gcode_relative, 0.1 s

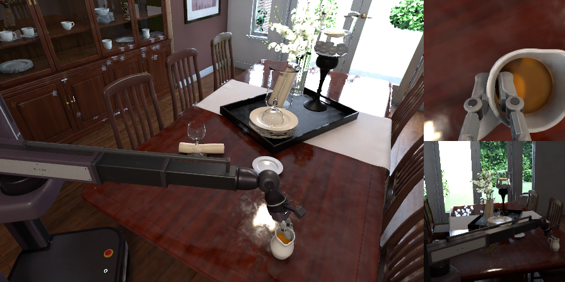R 954 -360 81, 31 -47 -82, -87 -49 -5, 8. Camera 609 -816 819, 15 80 -58, 98 -18 1

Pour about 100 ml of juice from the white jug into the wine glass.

G91 G1 X0.1 Y-0.1 Z9.5 A0.0 B0.0 C0.0 S0.0
